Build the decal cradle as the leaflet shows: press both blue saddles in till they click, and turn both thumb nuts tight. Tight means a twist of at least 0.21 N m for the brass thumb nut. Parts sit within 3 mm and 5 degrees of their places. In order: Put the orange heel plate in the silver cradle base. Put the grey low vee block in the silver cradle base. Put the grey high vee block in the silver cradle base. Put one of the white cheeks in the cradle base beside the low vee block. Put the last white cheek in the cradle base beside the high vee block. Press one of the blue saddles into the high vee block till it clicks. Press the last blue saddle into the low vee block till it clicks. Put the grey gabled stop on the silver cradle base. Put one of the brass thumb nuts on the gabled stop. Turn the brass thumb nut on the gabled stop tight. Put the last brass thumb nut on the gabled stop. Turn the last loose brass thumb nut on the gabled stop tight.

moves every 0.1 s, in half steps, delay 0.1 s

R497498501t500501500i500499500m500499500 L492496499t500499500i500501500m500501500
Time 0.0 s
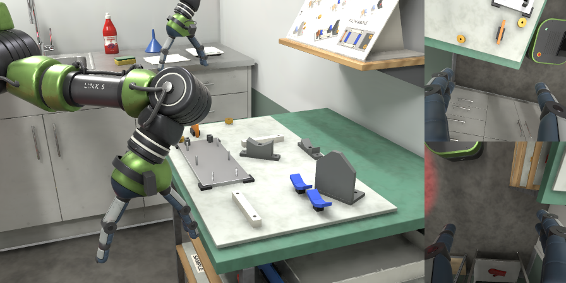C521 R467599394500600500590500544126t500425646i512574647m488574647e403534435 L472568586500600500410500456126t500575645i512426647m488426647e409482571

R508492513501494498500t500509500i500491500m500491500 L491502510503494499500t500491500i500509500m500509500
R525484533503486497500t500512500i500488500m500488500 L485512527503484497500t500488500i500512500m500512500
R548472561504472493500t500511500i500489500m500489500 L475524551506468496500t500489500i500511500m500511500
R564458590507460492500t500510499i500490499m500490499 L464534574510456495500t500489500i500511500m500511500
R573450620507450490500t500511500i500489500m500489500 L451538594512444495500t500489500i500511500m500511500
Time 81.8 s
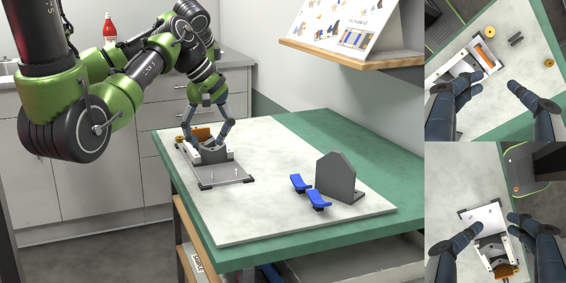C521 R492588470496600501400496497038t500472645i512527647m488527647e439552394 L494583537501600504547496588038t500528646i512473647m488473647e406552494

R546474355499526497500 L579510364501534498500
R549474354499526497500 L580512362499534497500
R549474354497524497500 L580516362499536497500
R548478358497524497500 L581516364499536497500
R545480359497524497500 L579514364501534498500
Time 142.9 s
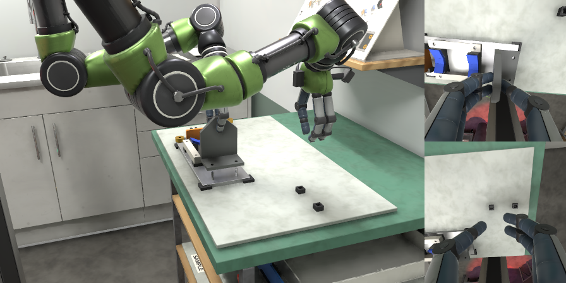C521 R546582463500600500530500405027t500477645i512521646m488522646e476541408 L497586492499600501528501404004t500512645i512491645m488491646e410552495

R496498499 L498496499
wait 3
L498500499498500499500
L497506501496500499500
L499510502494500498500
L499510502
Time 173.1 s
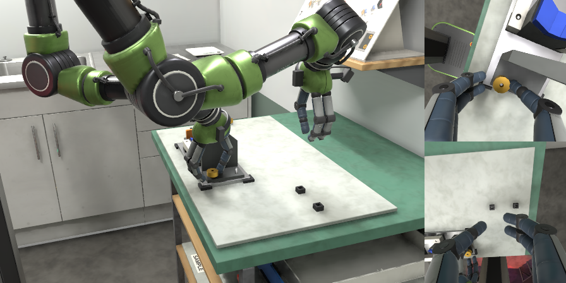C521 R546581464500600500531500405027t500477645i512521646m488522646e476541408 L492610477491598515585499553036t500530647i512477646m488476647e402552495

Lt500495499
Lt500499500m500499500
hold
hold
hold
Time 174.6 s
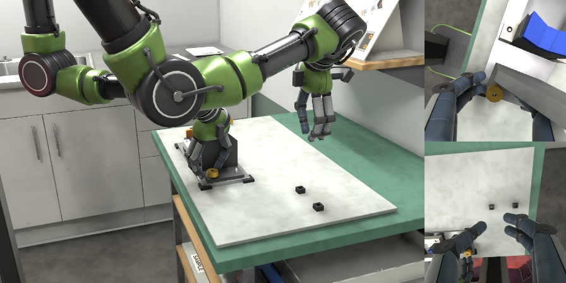C521 R546581464500600500530500405027t500477645i512521646m488522646e476541408 L490610481491598515585500552032t500525646i512477647m488476647e400552496

L518500443
L535500448t500496499
L541502469t500492498
L540500500
L524498531t500499500
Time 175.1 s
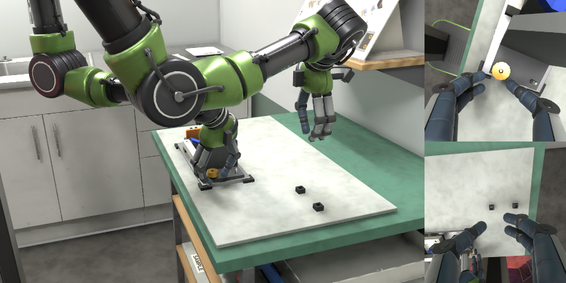C521 R546581463500600500530500405027t500477645i512521646m488522646e476541408 L495611473491598515585500552031t500525645i512476647m488476647e406552493

L503498551
L476498555
L459498550
L455496528i500509499
L459498504i500505499m500504499
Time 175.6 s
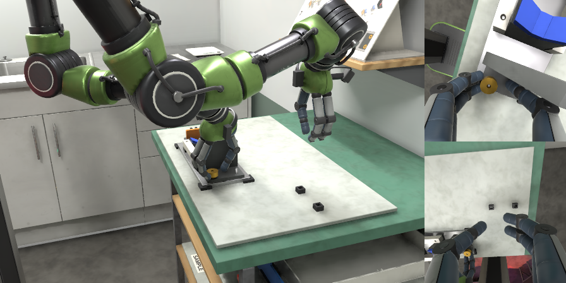C521 R546581463500600500530500405027t500477645i512521646m488522646e476541408 L493610482491599515585500553034t500525646i512475647m488473647e402552495

L475502473i500501500m500504499
L494504452m500501500
L516502449
L532500452t500497499
L538500472t500494499
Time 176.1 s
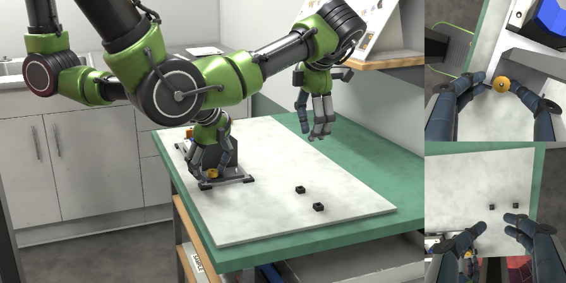C521 R546582464500600500530500405027t500477645i512521646m488522646e476541408 L493611476491598515585499552035t500528646i512477647m488476647e404552494

L536500499t500495499
L522498530t500498500
L503496551t500500499
L478494556t500501500
L463496551
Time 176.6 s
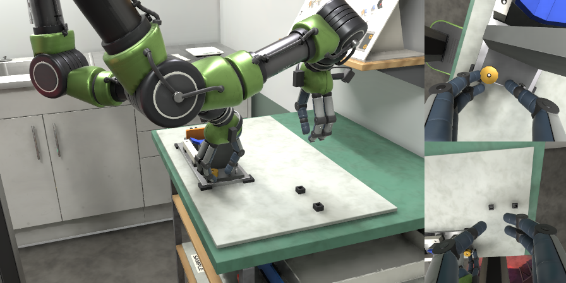C521 R546581463500600500530500405027t500477645i512521646m488522646e476541408 L497611479491598515585500553034t500524645i512469648m488476647e407552493

L457496528i500509498
L459500504i500504499m500506498
L475502473i500501500m500505498
L493504449m500502499
L516504442
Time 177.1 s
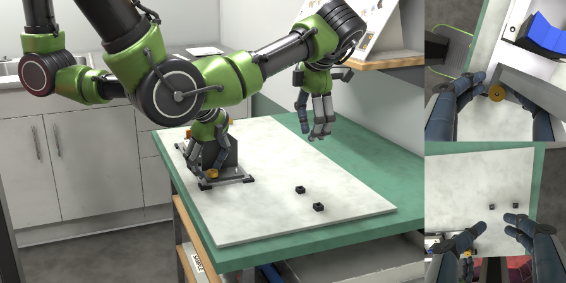C521 R546581464500600500530500405027t500477645i512521646m488522646e476541408 L490611480491598515585500552033t500527646i512476647m488477646e400552496

L534504446m500499501
L541502469t500494499
L539500498t500495499
L522498528t500498500
L501496549t500500501
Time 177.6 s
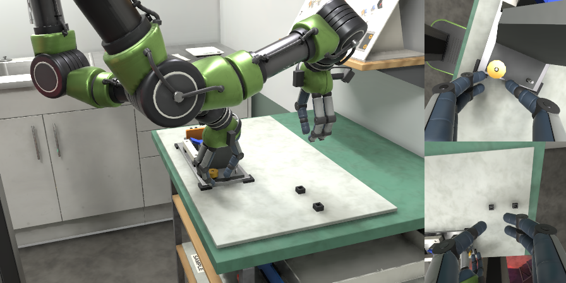C521 R546581463500600500530500405027t500477645i512521646m488522646e476541408 L497611474491598515585500552031t500524645i512476647m488476647e408552493

L475496553t500501500
L457498549
L454500527i500509498
L457504503i500504499m500504499
L475504473i500501500
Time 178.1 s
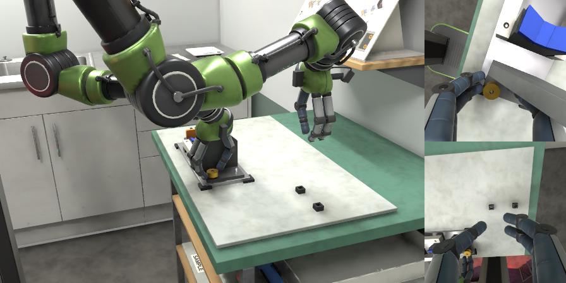C521 R546581463500600500530500405027t500477645i512521646m488522646e476541408 L491611483491598515585500552032t500525645i512476647m488474647e401552495

L494502452
L517500447i500499500m500501500
L535500450t500497500m500499500
L541500471t500493499
L539500498m500499500
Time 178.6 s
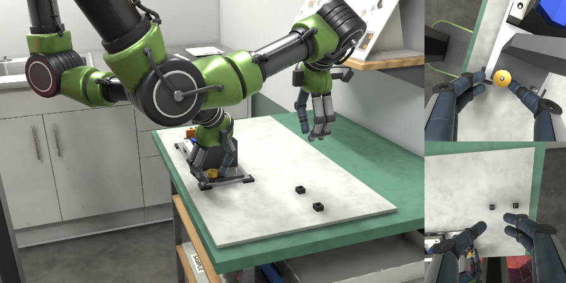C521 R546581463500600500530500405027t500477645i512521646m488522646e476541408 L494611474491598515585499553033t500526646i512476646m488476646e406552493

L522498528t500498500
L504498547t500501500
L478498548t500501500
L465500537500496500500i500506499
L474498510500480500500i500509499
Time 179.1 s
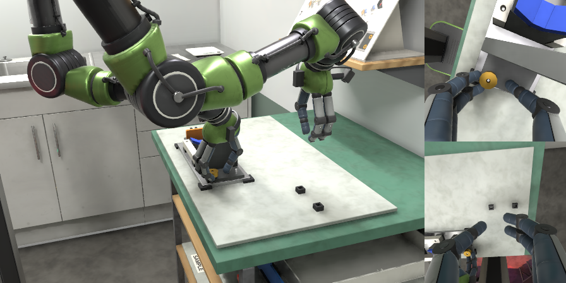C521 R546581463500600500530500405027t500477645i512521646m488522646e476541408 L495611481491599514585500553034t500525645i512473647m488474647e404552494

L486498491500462500500t500498499i500501499m500504499
L498498487502450501500t500494499i500501499m500506499
L501498492502448501500t500501500i500499500m500501500
L499498496502462501500t500502501
Li500500501
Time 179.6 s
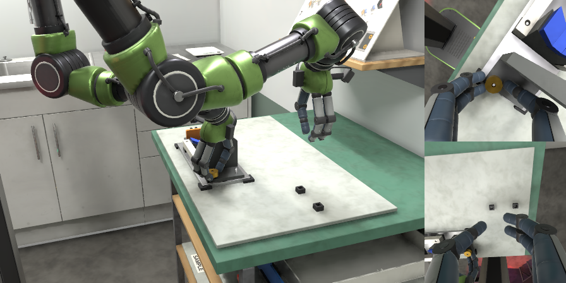C521 R546582463500600500530500405027t500477645i512521646m488522646e476541408 L493611480487598512566500575029t500523645i512476646m488478646e408552493

hold
hold
hold
hold
Lt500495500i500506500m500504500
hold
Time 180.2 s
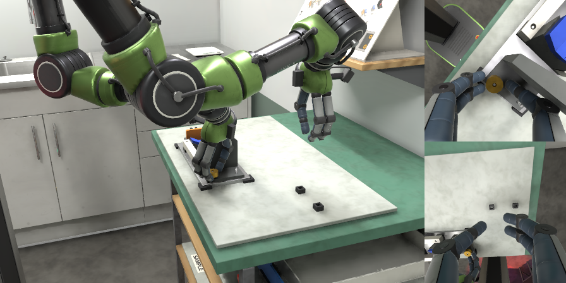C521 R546581463500600500530500405027t500477645i512521646m488522646e476541408 L493610480486598511562500578032t500525646i512476647m488476646e410552492

Lt500495500i500506500m500504500
Lt500495500i500506500m500504500
Lt500499500i500506500m500504501
Li500501499m500504500
L498498499498508499500t500494498i500505498m500503499
L497498501498522499500t500484494i500512495m500509496
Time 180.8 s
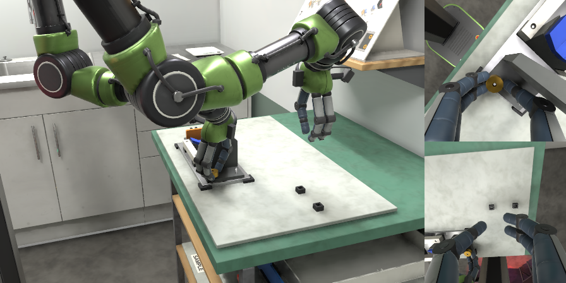C521 R546581463500600500530500405027t500477645i512521646m488522646e476541408 L493610479486598511563500578021t500521646i512482647m488482647e410552492

L497498501501536498500t500477490i500518493m500515494
L498498499501544498500t500482492i500514494m500512495
L496498499501546498500t500482492i500515494m500513495
L498498499500546500500t500480491i500517494m500515494
L498498499500546500500t500478490i500518493m500517493
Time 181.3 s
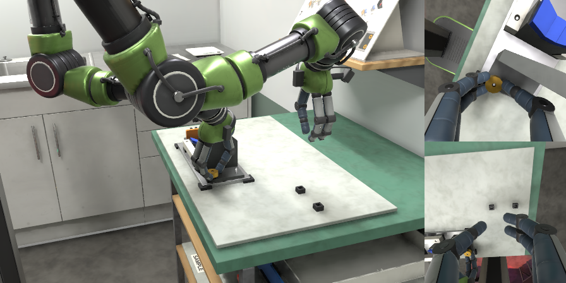C521 R546581463500600500530500405027t500477645i512521646m488522646e476541408 L493611480490598514581500558018t500518645i512483646m488482646e405552494

L498498499500548500500t500477489i500519492m500518493
L496498499501548498500
L496498499501548498500
L496498501501546498500
L497498501500546500500
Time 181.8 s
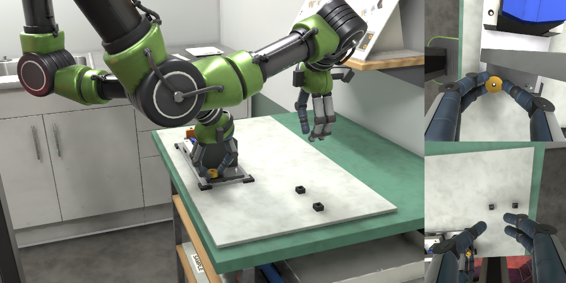C521 R546581463500600500530500405027t500477645i512521646m488522646e476541408 L493611479496598517597500524017t500518645i512483647m488483646e398552497

L497498501500542500500
L497498501500532500500
L499498502501524498500
L499498502501518498500
L499498502500516500500
